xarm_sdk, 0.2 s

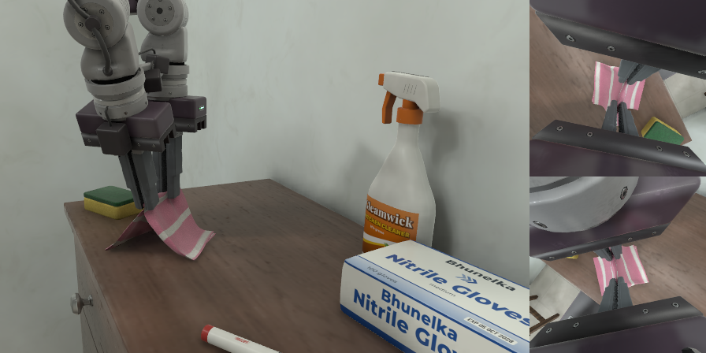R 465 -87 933, 24 24 -94, 73 -69 1, 4. L 512 -41 929, 0 0 -100, -73 69 0, 7. Camera 295 -736 1149, 47 84 -26, 88 -48 3
right.set_servo_cartesian([464.9, -86.5, 932.8, 179.6, -20.1, 46.7])
right.set_gripper_position(33)
left.set_servo_cartesian([511.7, -40.8, 928.7, -179.9, 0.0, -133.4])
left.set_gripper_position(53)

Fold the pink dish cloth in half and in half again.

right.set_servo_cartesian([453.3, -75.6, 971.0, 180.1, -20.1, 46.9])
right.set_gripper_position(42)
left.set_servo_cartesian([498.2, -27.5, 967.0, -180.3, 0.0, -133.4])
left.set_gripper_position(42)
